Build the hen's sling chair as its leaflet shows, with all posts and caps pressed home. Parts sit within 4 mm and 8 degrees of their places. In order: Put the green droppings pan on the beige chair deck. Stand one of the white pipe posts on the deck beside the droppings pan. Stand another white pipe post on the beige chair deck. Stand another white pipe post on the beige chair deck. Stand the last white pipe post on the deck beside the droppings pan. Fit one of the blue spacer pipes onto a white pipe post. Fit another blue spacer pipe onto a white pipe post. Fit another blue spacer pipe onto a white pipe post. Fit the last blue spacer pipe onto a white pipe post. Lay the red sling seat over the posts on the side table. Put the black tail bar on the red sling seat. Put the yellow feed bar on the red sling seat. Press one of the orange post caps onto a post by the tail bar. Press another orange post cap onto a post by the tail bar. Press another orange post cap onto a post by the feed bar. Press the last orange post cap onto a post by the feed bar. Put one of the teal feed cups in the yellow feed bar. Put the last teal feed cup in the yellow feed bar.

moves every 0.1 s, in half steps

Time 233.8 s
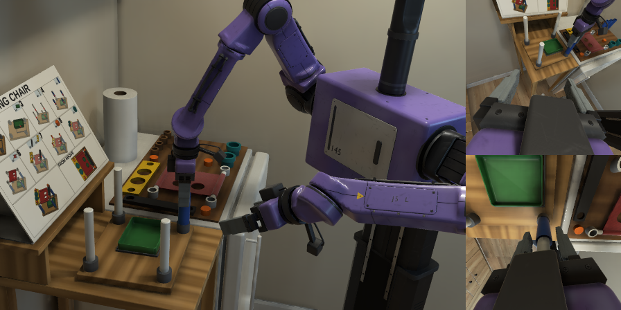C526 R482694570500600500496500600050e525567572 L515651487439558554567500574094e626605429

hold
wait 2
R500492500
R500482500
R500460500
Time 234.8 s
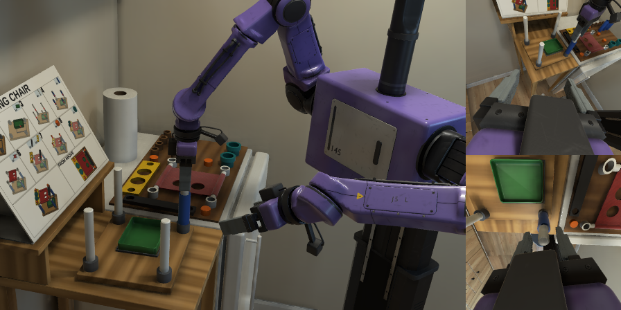C526 R482679571500600499496501600050e535561573 L515651487439558554567500574094e626605429

R491426573500516500500
R485464611500526500500
R481496633500532502500
R482516647502536502500
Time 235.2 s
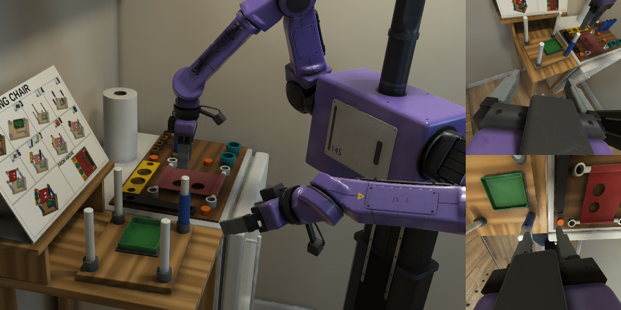C526 R480673586499600499508501600050e539557579 L515651487439558554567500574094e626605429

R482524651502536502500
R484524651502536502500e445508551
R484522651502536502500
R484518649504538502500
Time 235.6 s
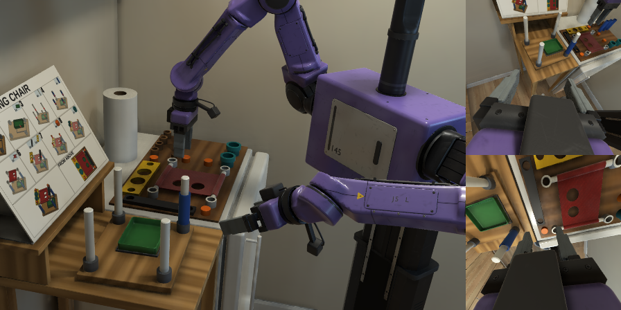C526 R477677609498600499527502596050e531558588 L515651487439558554567500574094e626605429

R485518651504538502500
R485518653504538504500
R485522655504536504500
R485524655504536504500
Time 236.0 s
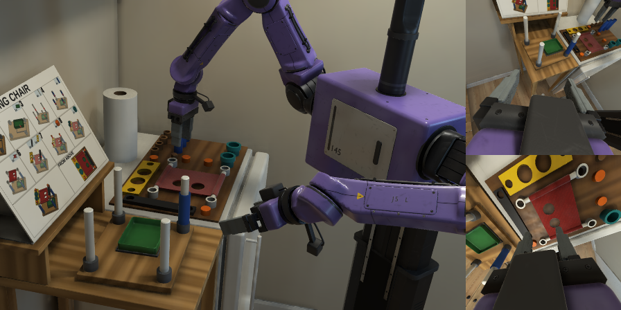C526 R475679632496600500546501589050e523560599 L515651487439558554567500574094e626605429

R485526653504536502500
R485524651504538502500
R486524649504538502500
R486522647504538502500
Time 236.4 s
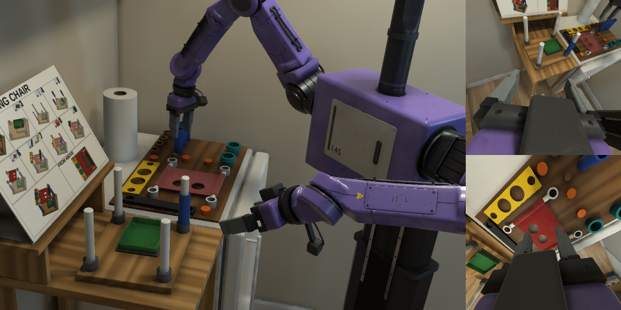C526 R473683655496600502562501578050e516566611 L515651487439558554567500574094e626605429

R486522647504538502500
R486518647506536503500
R486518649506536503500
R486518643506534503500
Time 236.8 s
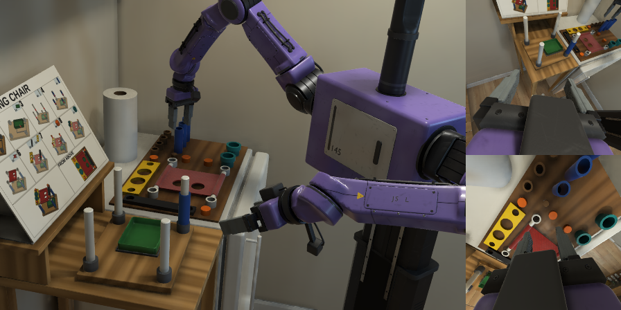C526 R471686677496600504576501565050e510574623 L515651487439558554567500574094e626605429

R487520631504532502500
R490528609504526502500
R492538586504520502500
R493550556502514502500
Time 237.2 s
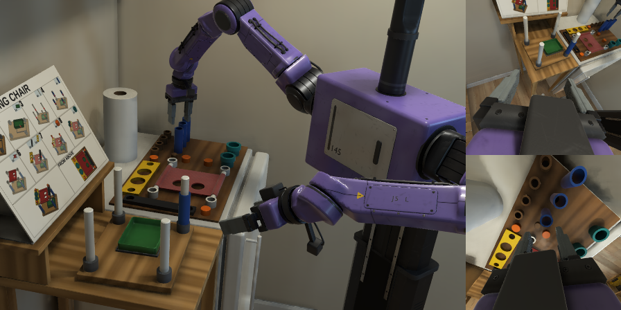C526 R469690694496600506584500554050e507583633 L515651487439558554567500574094e626605429

R495556534
R496560516
R499560508502502500500
R502550504
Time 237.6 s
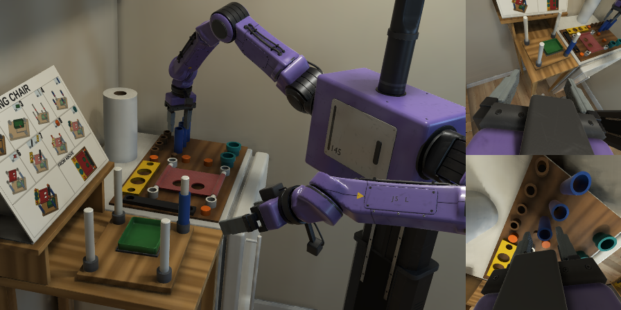C526 R469700697496600506586501551050e506590638 L515651487439558554567500574094e626605429

R502538502
R500522502
hold
hold
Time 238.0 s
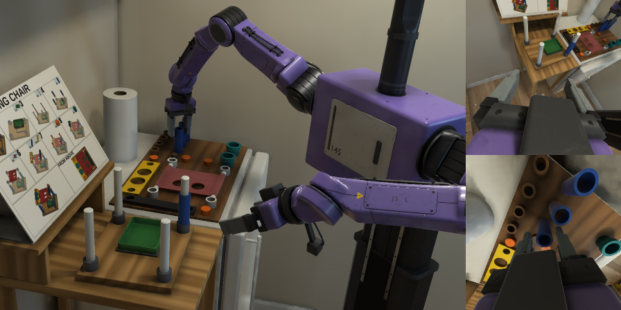C526 R469703697496600507586500551050e505594639 L515651487439558554567500574094e626605429

hold
hold
R500500500500500500460
R500500500500500500460
R500500500500500500462
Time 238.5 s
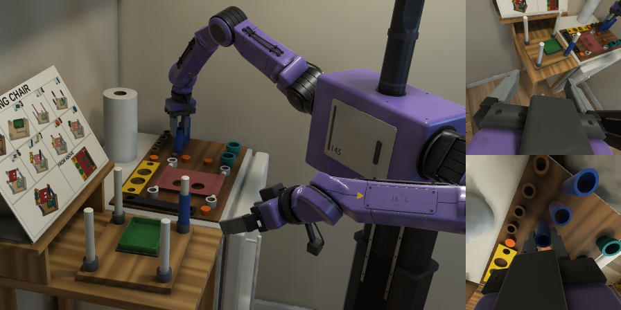C526 R469703697496600507586500551030e505594639 L515651487439558554567500574094e626605429

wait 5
R500494500
R500484500
R500466502
R500448500
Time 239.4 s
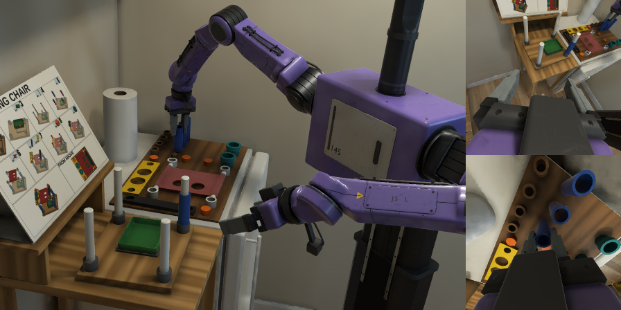C526 R469701697496600507586500551030e505593639 L515651487439558554567500574094e626605429

R503424490500496500500
R504408476500492500500
R501406446500486500500e516426439
R498414415500478500500e519422424
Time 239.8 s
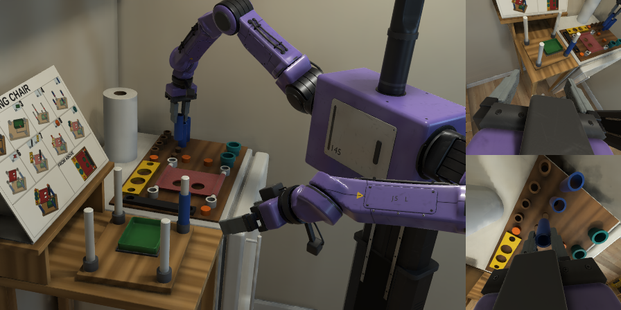C526 R469688693495600507584501555030e507584634 L515651487439558554567500574094e626605429

R495428387500472500500
R492440369498468500500
R489446360498466498500
R490448356498466498500
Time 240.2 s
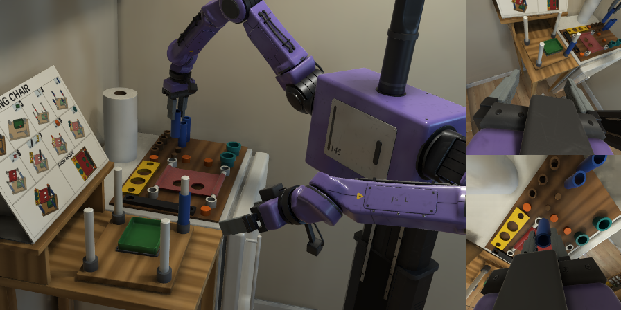C526 R467678674493600506574501568030e511572620 L515651487439558554567500574094e626605429

R491450359500466498500
R493452359500466500500
R493454361498464500500
R489456360498464500500
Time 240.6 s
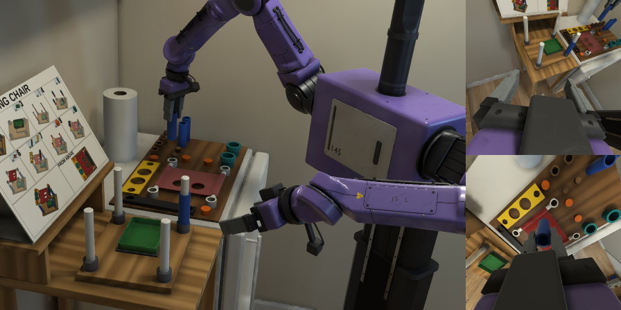C526 R466670653492600505560500580030e518564607 L515651487439558554567500574094e626605429

R485454360498464498500
R485450358498464498500
R487448358500464498500
R494446357500466500500
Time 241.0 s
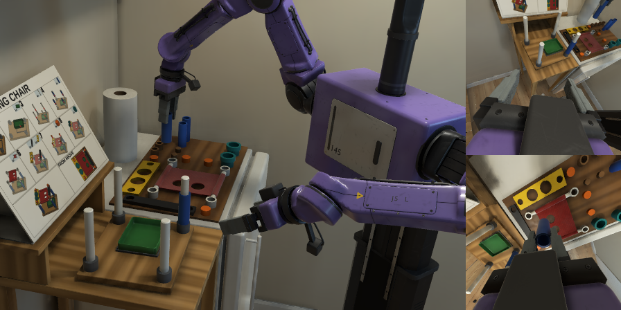C526 R463663631492600504544500590030e525559595 L515651487439558554567500574094e626605429

R496450357500464500500e557484433
R498456357498464500500e554488439
R496464357498464498500
R496472357498462498500
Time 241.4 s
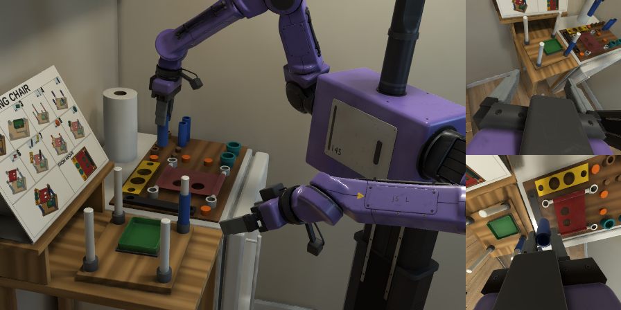C526 R463656610491600503527500596029e534557585 L515651487439558554567500574094e626605429

R500480355498462498500
R504484354498462500500
R512486352498462500500
R516488351498460500500
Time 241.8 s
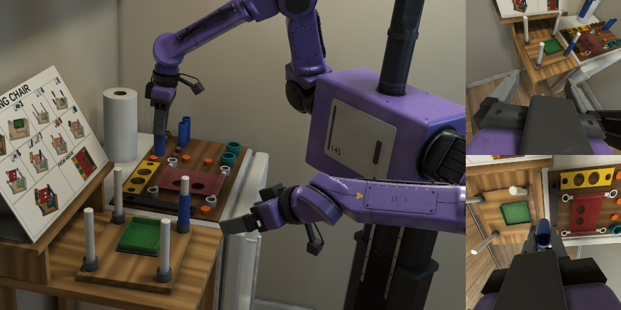C526 R463653587491600501507500600029e540557578 L515651487439558554567500574094e626605429

R520492349498460500500
R522498349498460500500
R524502350498460500500e516504481
R527502348498460500500e502502496
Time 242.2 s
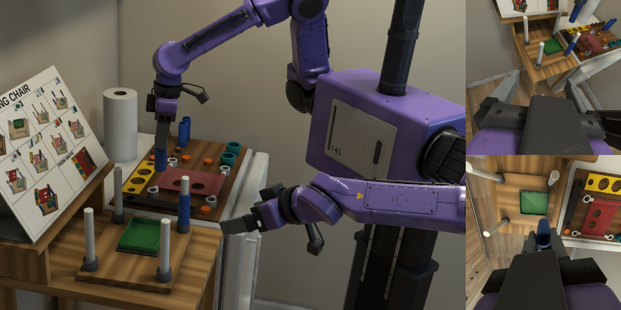C526 R467653565491600499486500599029e545558573 L515651487439558554567500574094e626605429

R529502346498460500500e489500507
R529502346498460500500e482504504
R526502352498460500500e472508499
R524500358498462500500e469512493
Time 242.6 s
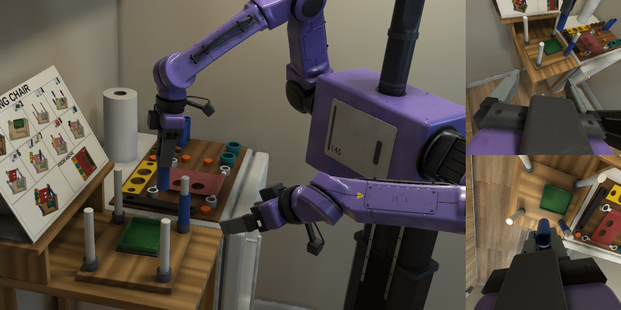C526 R471653542492600498465500594029e543558573 L515651487439558554567500574094e626605429

R521496367498464500500
R522496378498468500500e472518481
R520500397498474500500e471518485
R516506419498480500500e473516485
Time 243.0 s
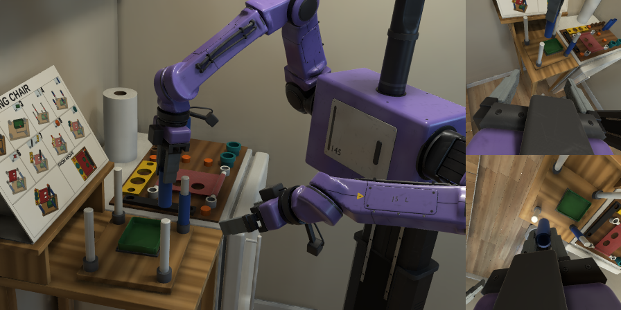C526 R474653523493600496450500587029e539561571 L515651486439558554567500575094e626605429

R509514445498486500500
R505522466
R502526484500494500500
R501524494
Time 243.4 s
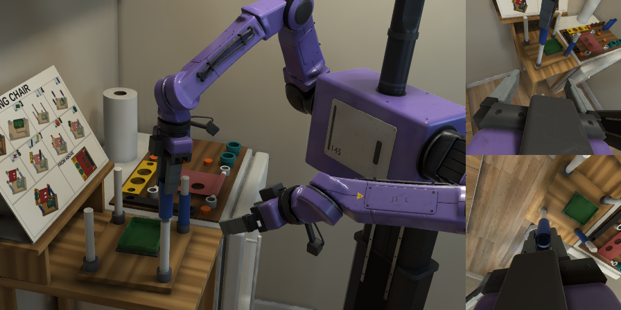C526 R474656518493600495446500584029e536563569 L515651487439558554567500574094e626605429

hold
hold
hold
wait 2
R502502502
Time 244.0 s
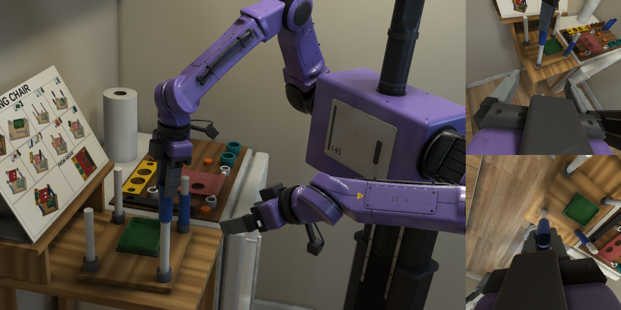C526 R474658518493600495445500584029e535564568 L515651487439558554567500574094e626605429

R500504502
R500506504
R500508502
R498510502
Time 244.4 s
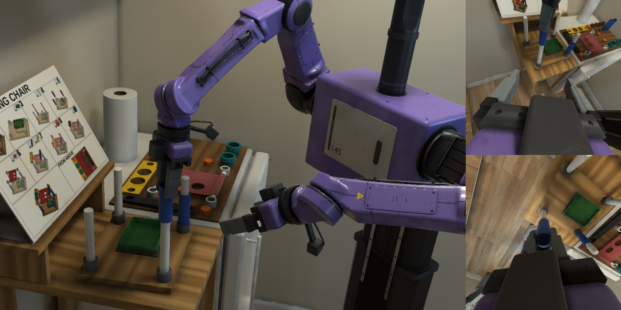C526 R474659518493600495445500584029e535564568 L515651487439558554567500574094e626605429

R498510500
R498510500
R498510500
R498510500
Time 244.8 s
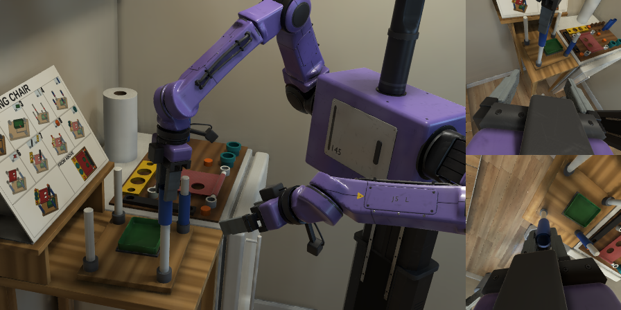C526 R474660518493600495445500584029e534564567 L515651487439558554567500574094e626605429

hold
hold
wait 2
R498504500
R500508500
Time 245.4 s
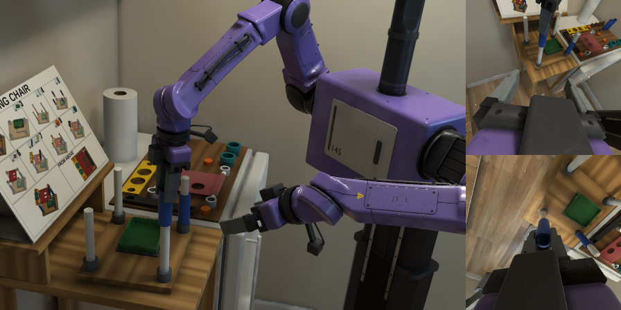C526 R474661518494600495445500584029e534565567 L515651487439558554567500574094e626605429

R500516500
R500524500
R500532500
R502540502
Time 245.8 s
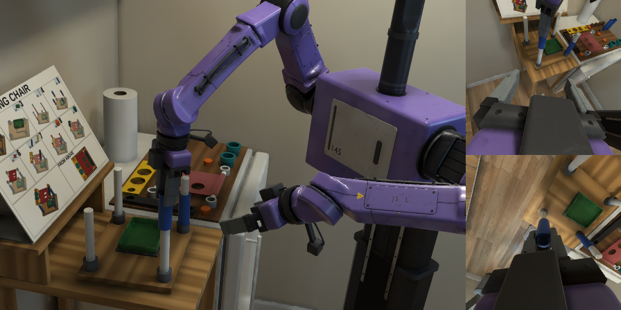C526 R474664518493600495446500584029e533565566 L515651487439558554567500574094e626605429

R502548502
R502554500
R500556500
R500558500
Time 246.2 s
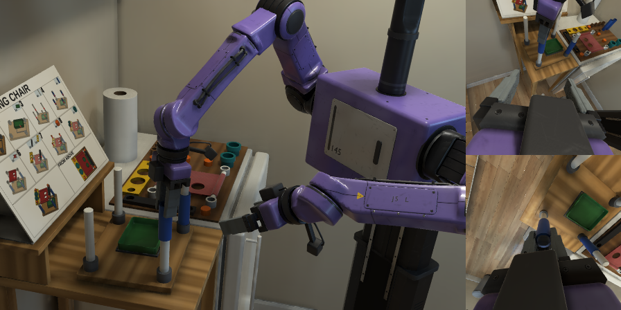C526 R474672518493600495446500584029e531568564 L515651487439558554567500574094e626605429

R498556502
R498556502
R498554502
R500554500
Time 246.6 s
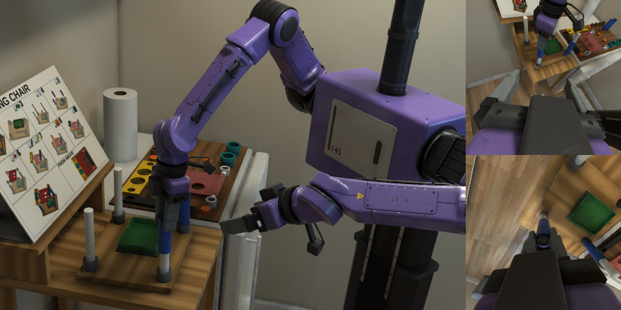C526 R474681518493600495446500584029e528572561 L515651487439558554567500574094e626605429

R500556500
R500554500
R500548500
R500540500
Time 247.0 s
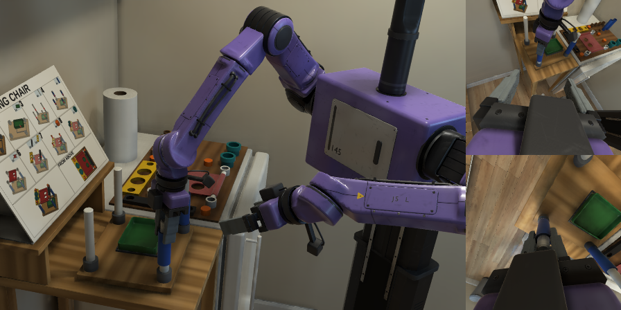C526 R474689518493600495446500584029e525576559 L515651487439558554567500574094e626605429

R500530500
R500520500
hold
hold
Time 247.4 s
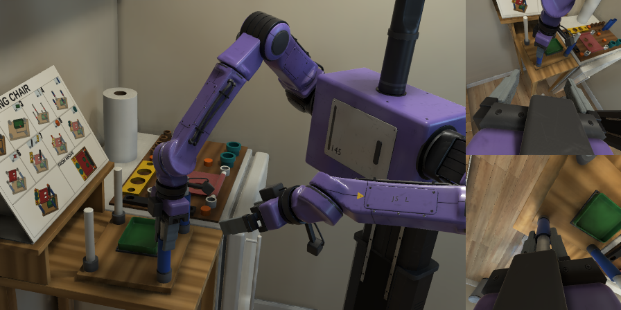C526 R474693518493600495446500584029e524578557 L515651487439558554567500574094e626605429

R500502500
hold
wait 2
R500500500500500500521
hold
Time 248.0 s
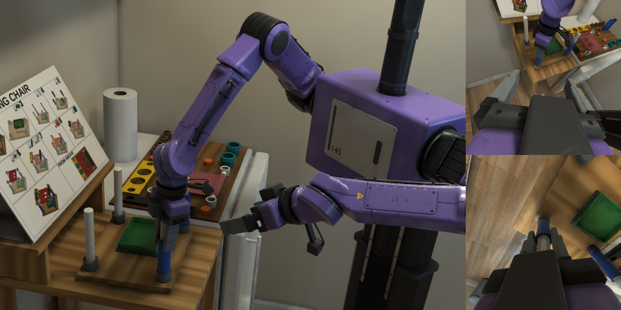C526 R474693518493600495446500584047e524578557 L515651487439558554567500574094e626605429

hold
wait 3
R500492500
R500482500
R500464500
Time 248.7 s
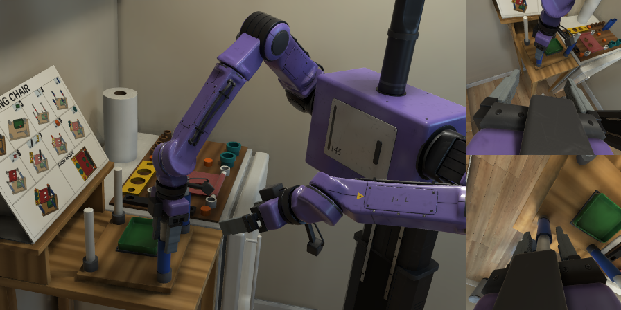C526 R474693518493600495445500584050e524578558 L515651487439558554567500574094e626605429

R500444500
R500418500
R500402504500502500500
R495400530500510500500
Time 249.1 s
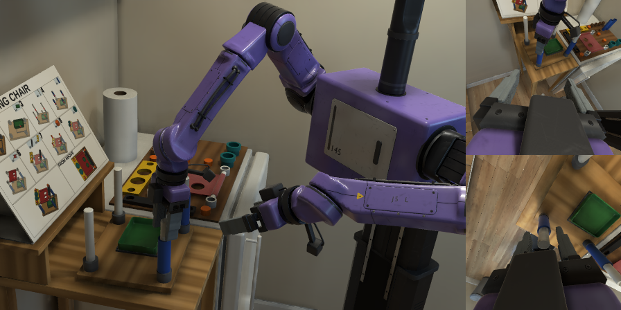C526 R474682518493600495446500584050e527572561 L515651487439558554567500574094e626605429

R490414563498518502500
R482444601498530502500
R480470627498536504500
R478492643500542502500
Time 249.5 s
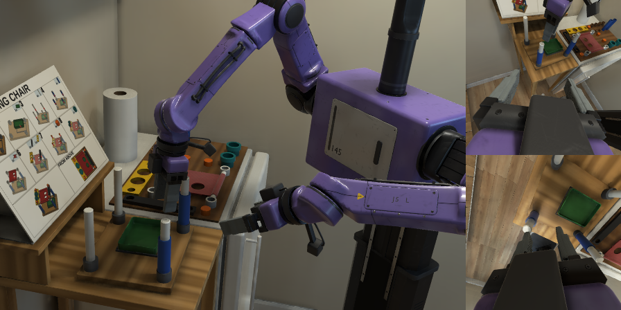C526 R472671530491599495456501590050e532564569 L515651486439558554567500574094e626605429

R480498647500542504500
R480500647500544504500
R478498647500544504500
R478498649500544504500
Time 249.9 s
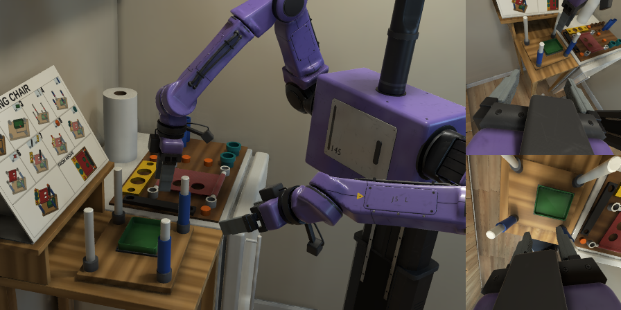C526 R469671553488599496478501598050e533560578 L515651487439558554567500574094e626605429

R478500649500544504500
R480504651502542504500
R480506651502542504500
R482506651502540504500
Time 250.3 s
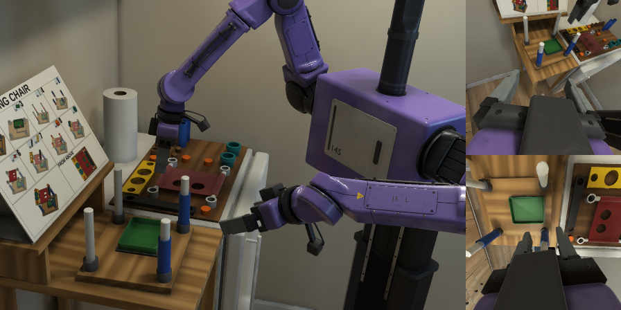C526 R466671576486599499501501600050e532558585 L515651487439558554567500574094e626605429

R484506651502540504500
R488506650502538504500
R492508650502538502500
R496510650502536502500
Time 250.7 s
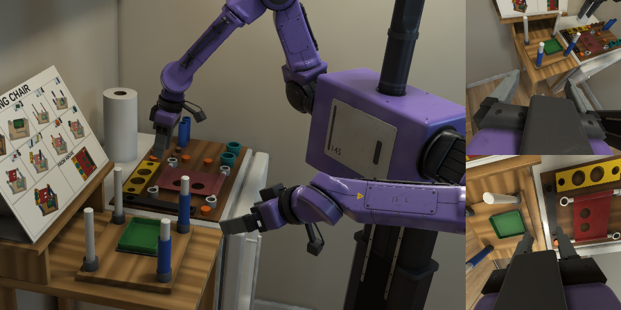C526 R464672599484599502521502598050e530557593 L515651487439558554567500574094e626605429

R501514653504534502500
R506518651504532502500
R508522649502532500500
R510524650502532500500
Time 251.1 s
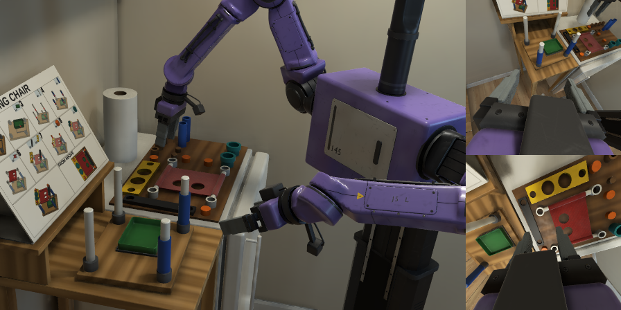C526 R464675622484599505538501592050e527558602 L515651487439558554567500574094e626605429

R510526652502530500500
R512524652502530500500
R512520650502530500500
R510518648502530500500
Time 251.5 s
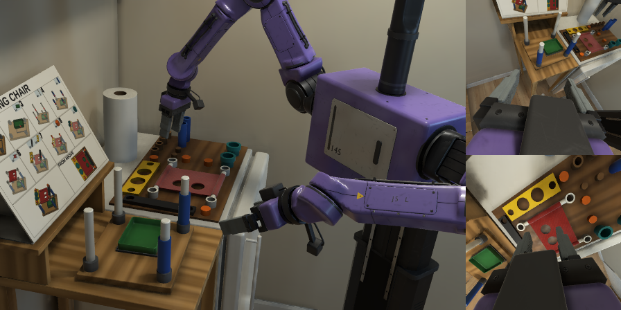C526 R466679645485599508553501585050e523561614 L515651487439558554567500574094e626605429

R508518647502530500500e469534553
R508518647502530500500e465540551
R510520650502530500500e459546546
R512524650502530500500e461552552
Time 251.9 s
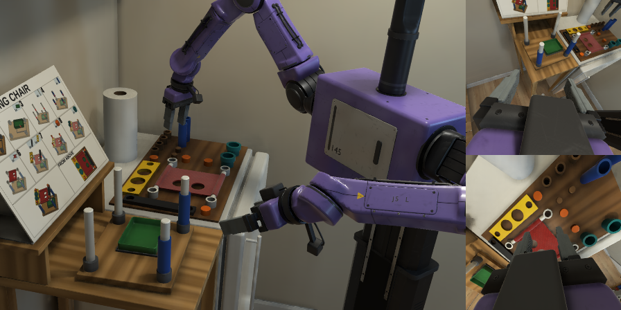C526 R467682667487599510566501575050e518567622 L515651487439558554567500574094e626605429

R512526652502530500500e464558559
R512526652502532500500e462564559
R512522650502530500500e468568561
R509520639502528500500
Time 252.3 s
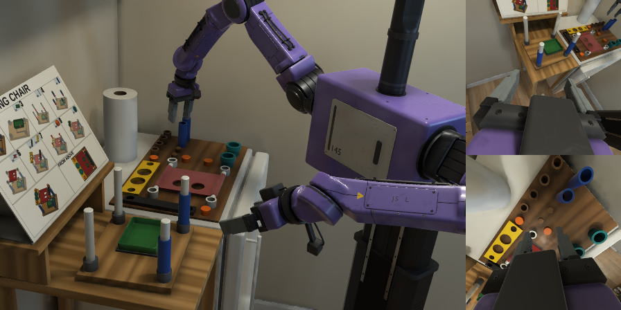C526 R469686690489599512577501563050e512576632 L515651487439558554567500574094e626605429

R508520625502526500500
R507526599502520502500
R509534575502516502500
R506544547
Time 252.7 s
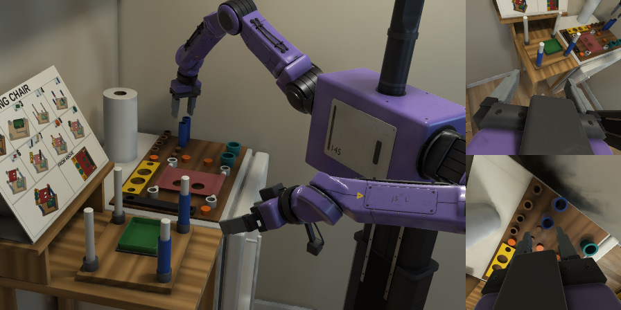C526 R471690707491599513584501553050e510586641 L515651487439558554567500574094e626605429

R502552526502506500500
R499556512
R496558504
R496550500
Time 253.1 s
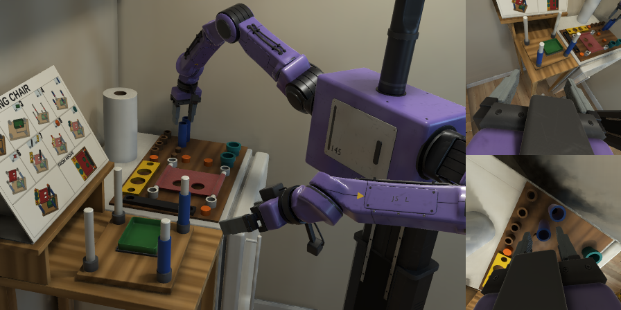C526 R471698711491599514586500551050e509593645 L515651487439558554567500574094e626605429

R498540498
hold
hold
hold
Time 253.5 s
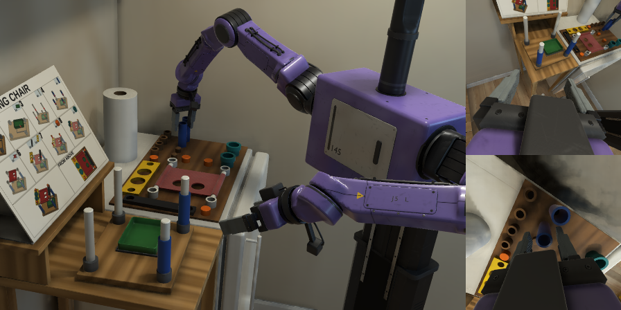C526 R471703710491599514586500551050e508596646 L515651487439558554567500574094e626605429

hold
R500500500500500500460
R500500500500500500460
R500500500500500500460
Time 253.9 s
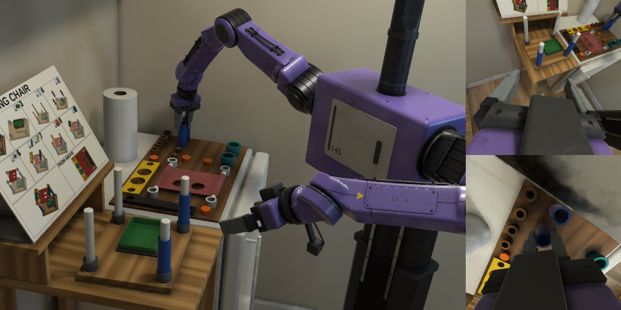C526 R471703710491599514586500551030e508596646 L515651487439558554567500574094e626605429

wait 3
R500494500
R500484500
R500464498
R499442494
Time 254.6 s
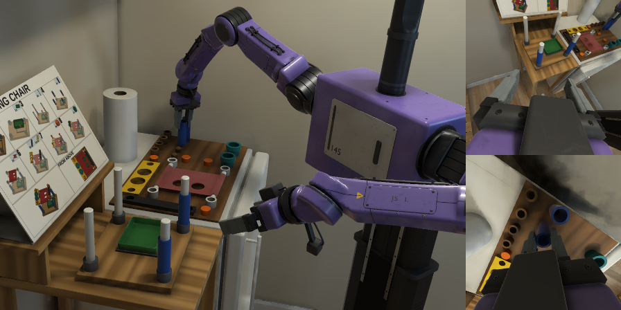C526 R471700710491599514586500551030e509595645 L515651487439558554567500574094e626605429

R498418482500496500500
R493402465500492500500
R486402436500484500500
R479414410500478500500
